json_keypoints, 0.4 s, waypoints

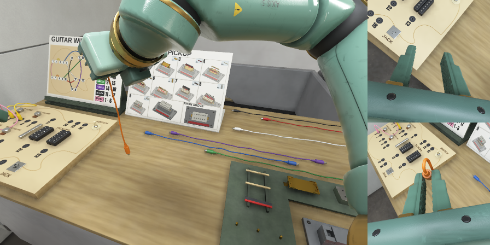R 533 -125 312, 85 15 -50, 17 -98 0, 10. L 621 90 244, 58 -26 -78, -41 -91 -1, 36. Base. Head -35 34. Camera 177 -51 422, 68 -47 -56, -57 -82 0
{"right": {"points": [430.7, -143.4, 372.0, 530.1, -110.3, 311.6, 535.3, -139.9, 311.5]}, "left": {"points": [551.5, 120.4, 337.0, 609.1, 64.0, 243.7, 632.3, 115.2, 244.0]}, "base": [0.0, 0.0, 0.000], "head": [-0.610, 0.594]}

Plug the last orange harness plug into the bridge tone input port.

{"right": {"points": [430.7, -143.3, 372.0, 531.0, -115.0, 311.6, 534.5, -135.0, 311.5]}, "left": {"points": [543.0, 95.9, 298.8, 582.9, 27.9, 204.1, 618.5, 71.4, 204.6]}, "base": [-0.2, -0.2, 0.000]}
